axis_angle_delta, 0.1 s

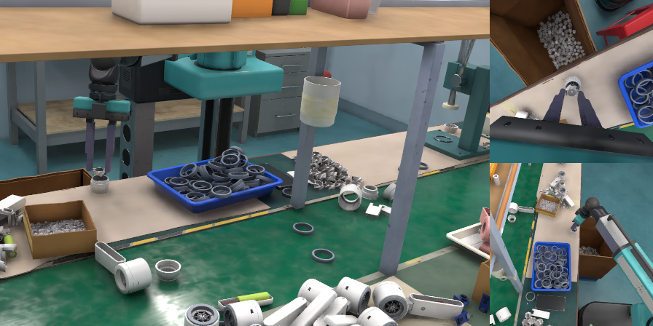R 449 -602 820, 18 -13 -98, 58 82 0, 33. Camera 1776 -1186 1423, -73 57 -37, 58 81 10

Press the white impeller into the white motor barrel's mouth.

position: -0.1 0.2 -0.5; gripper: 3.2
